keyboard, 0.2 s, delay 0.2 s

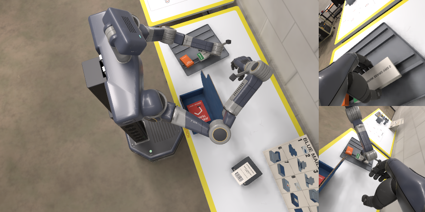R 265 1138 558, 1 100 -2, -29 2 96, 49, tips 15 14 124, 21 77 125, 4 78 126, -12 79 122, -30 92 108. L 172 1507 902, 3 100 -1, 45 -3 -89, 50, tips 15 -14 124, 21 -79 125, 4 -79 125, -12 -79 122, -28 -87 109. Base. Camera 2353, -10 94 33, 99 10 0

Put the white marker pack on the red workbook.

L> a22 r33 s15 i1 e10 x14 thumb -1 0 0 little 0 1 0
